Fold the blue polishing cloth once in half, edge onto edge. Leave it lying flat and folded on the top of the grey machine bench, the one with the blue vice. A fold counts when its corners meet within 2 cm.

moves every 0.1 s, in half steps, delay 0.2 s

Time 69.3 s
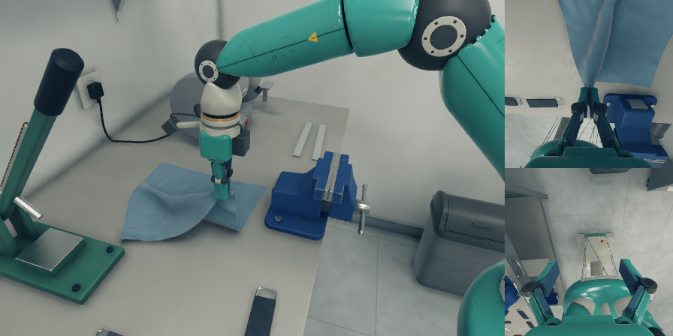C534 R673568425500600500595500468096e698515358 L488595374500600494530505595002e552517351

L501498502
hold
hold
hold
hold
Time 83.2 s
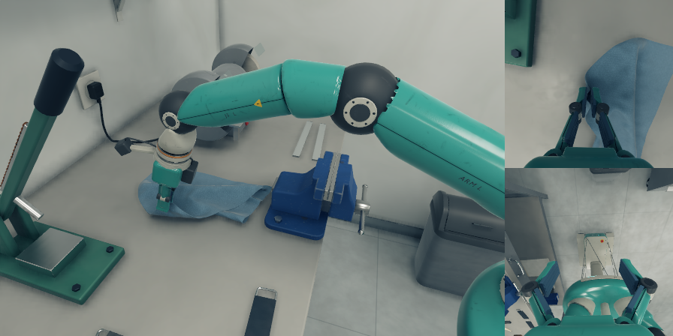C534 R673568425500600500595500468096e698515358 L456614385474596511517493598007e537541355

L490482557518484512500
L488486561517484511500
L487490557516486509500
L490492550514488507500
L494496528511492505500
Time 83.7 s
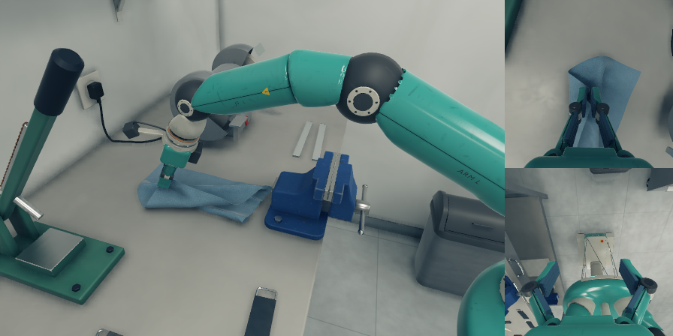C534 R673568425500600500595500468096e698515358 L453610399461590520502480598007e539539359

L497496509
hold
hold
hold
hold
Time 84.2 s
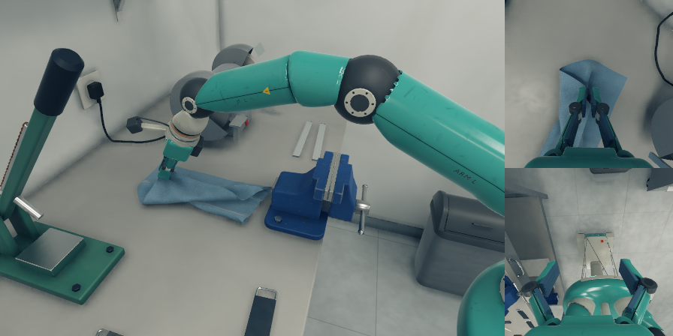C534 R673568425500600500595500468096e698515358 L452609406457587524497472596007e540540362

hold
L496498522507496503500
L488500547513490506500
L483502562519486507500
L485506563523486509500
L485506560524484511500
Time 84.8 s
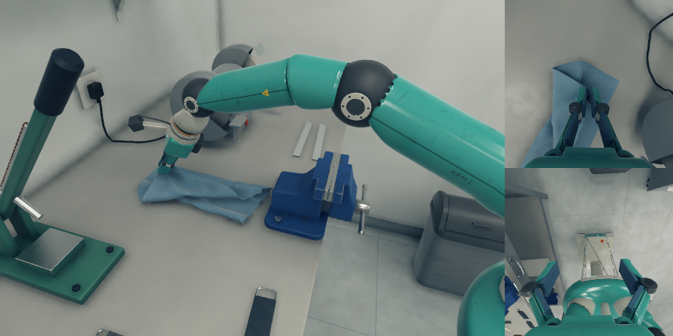C534 R673568425500600500595500468096e698515358 L451609411454585526494468594007e539542363

L485510556523484509500
L485516549521484506500
L486520541519484504500
L490520528517486501500
L494518516513488498500
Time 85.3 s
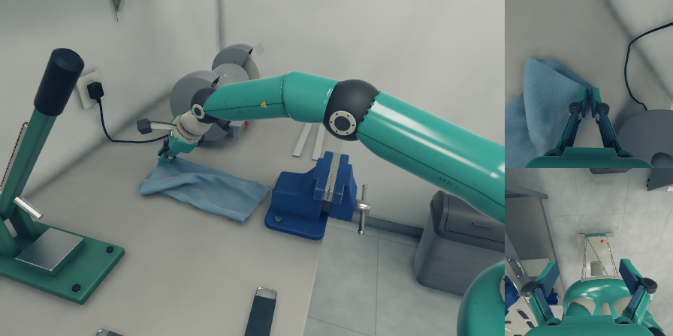C534 R673568425500600500595500468096e698515358 L446613428444575535483448583007e539552369

L496518508509490499500
L495516503507492500500
L497508502504496499500
hold
hold
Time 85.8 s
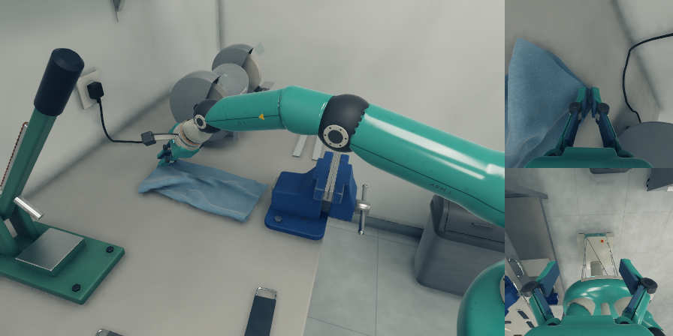C534 R673568425500600500595500468096e698515358 L445618431441572537474440576007e538559372

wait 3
L498496501500500500510
L498492504500500500517
L497492507
L497492507
hold
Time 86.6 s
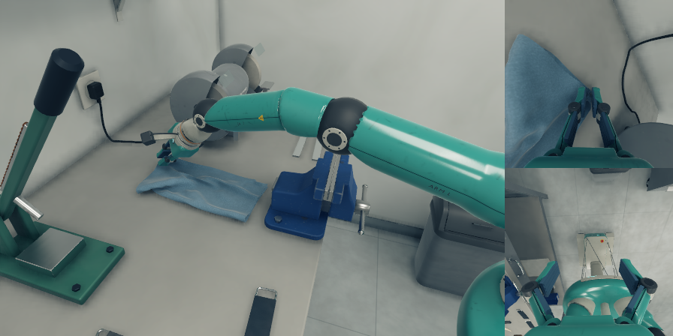C534 R673568425500600500595500468096e698515358 L445617432441572537474440576012e538560372

hold
hold
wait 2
L502476489497502499505
L506458479494506502507
L503458469486514504500
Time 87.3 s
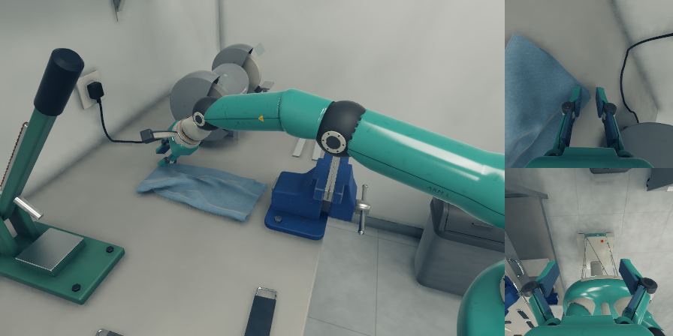C534 R673568425500600500595500468096e698515358 L444617433441572537474440576024e538562373

L501476466479520504506
L496488465474522505500
L494492466473522506500
L497490466473524506500
L497488466473524506503
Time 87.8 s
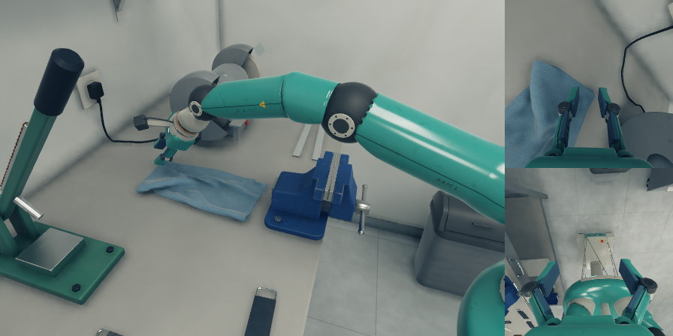C534 R673568425500600500595500468096e698515358 L445610425443575534487451586033e538552369

L496490465473522506500
L494492466474522505500
L495492467474524505500
L497490466473524506503
L497490466473522506500
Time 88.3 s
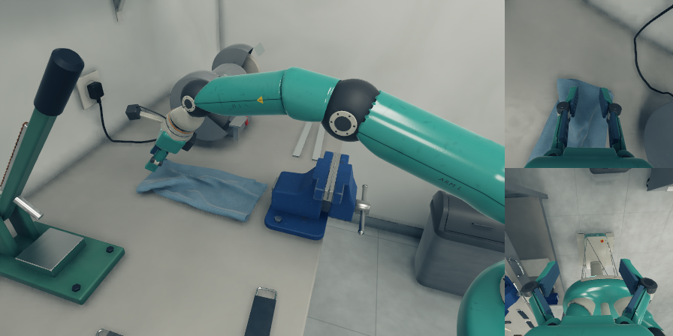C534 R673568425500600500595500468096e698515358 L443608416445579527509474596036e538550367

L496490469476518504500
L496494476481516503500
L498494482485512503500
hold
L499496496498502501500
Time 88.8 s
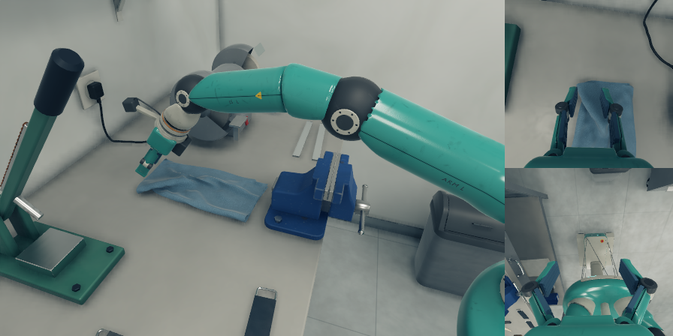C534 R673568425500600500595500468096e698515358 L442606408446582520529496596039e537549365

hold
hold
L500512507501498502461
L499528513502496503500
L498536516501494504500
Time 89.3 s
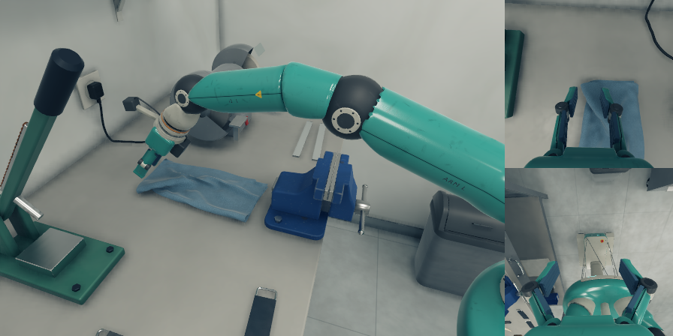C534 R673568425500600500595500468096e698515358 L442606407446582518532500595039e537548364

L498534511501496504500
L497530502
L496528493
L492524488
L493520486
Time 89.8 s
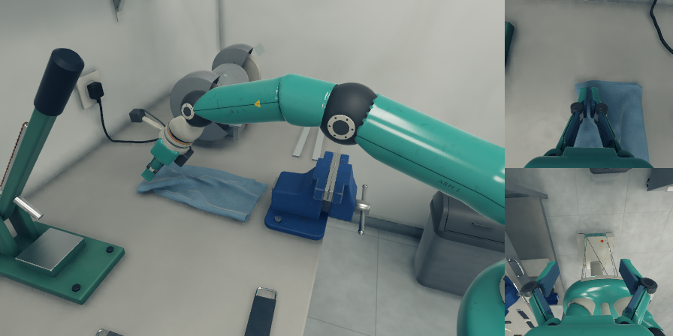C534 R673569425500600500595500468096e698515358 L442614410443580517529500596000e537552366

L496516486
L497510488
L502486492
L508462494500498500517
L517442496
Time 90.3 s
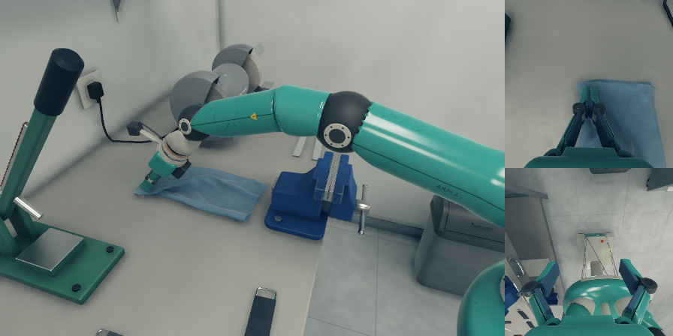C534 R673568425500600500595500468096e698515358 L440620407442580517529500596000e536555365

L522438497500500500530
L523442499
L521452498
L512470499
hold
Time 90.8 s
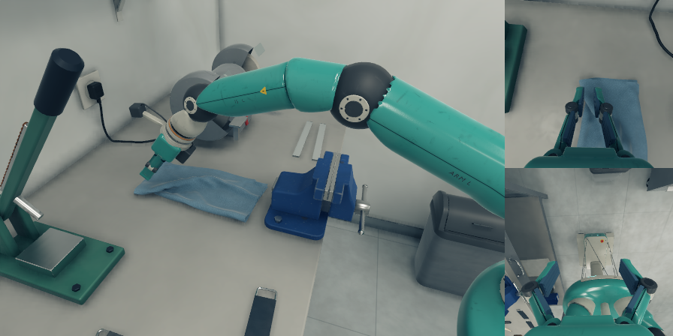C534 R673568425500600500595500468096e698515358 L444607406442580517528500596023e540542363

hold
hold
L509476496
L522452493499502496509
L543436488496504491500
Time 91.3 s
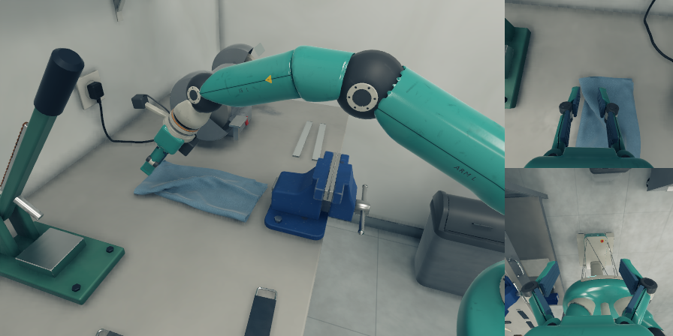C534 R673569425500600500595500468096e698515358 L446604406442580517528500596030e541539363

L563438482493506483522
L581446477491508475500
L592456475487510470524
L597462476487512466500
L599464475486512464521
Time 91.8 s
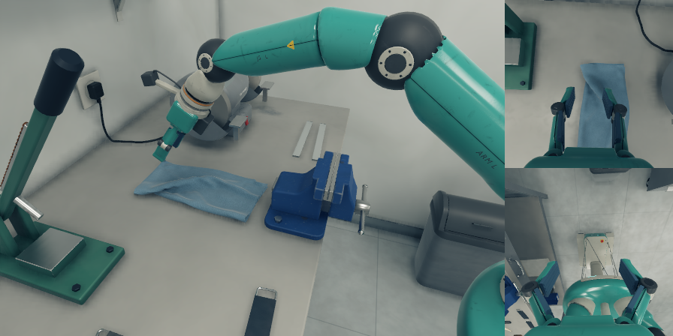C534 R673568425500600500595500468096e698515358 L459590402452586516532501595052e548525359

L598464473487512466500
L598464473487512466519
L592464475488512467500
L584468478487510470512
L565474483489508476500
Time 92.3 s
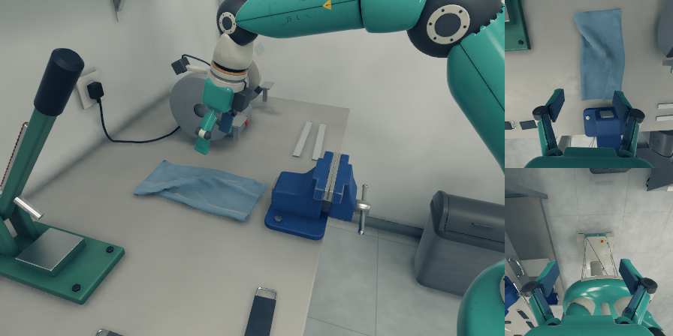C534 R673568425500600500595500468096e698515358 L482581396478597509542501591080e557514355

L549480487492506481500
L526490492
L509496496498500494500
L502498499
hold
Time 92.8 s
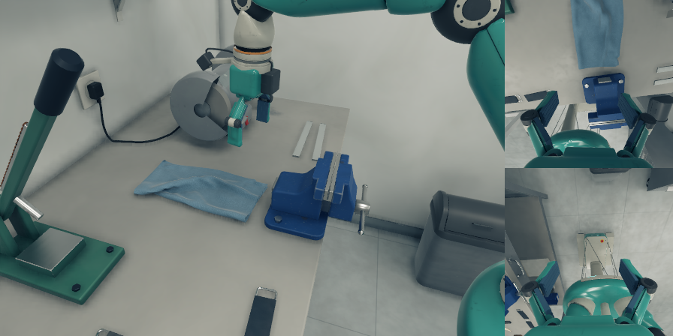C534 R673568425500600500595500468096e698515358 L500574391499600501549500587096e562510353

hold
hold
hold
hold
hold
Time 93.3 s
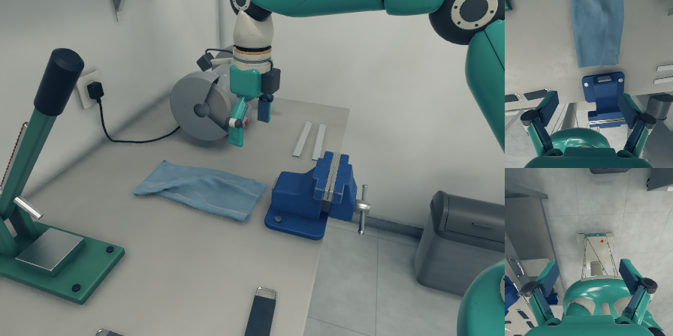C534 R673568425500600500595500468096e698515358 L500574391500600500548500587096e561510353

hold
hold
hold
hold
hold
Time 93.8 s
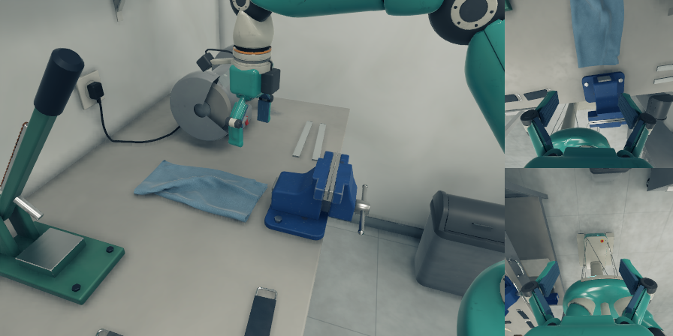C534 R673568425500600500595500468096e698515358 L500574391500600500548500587096e561510353

done
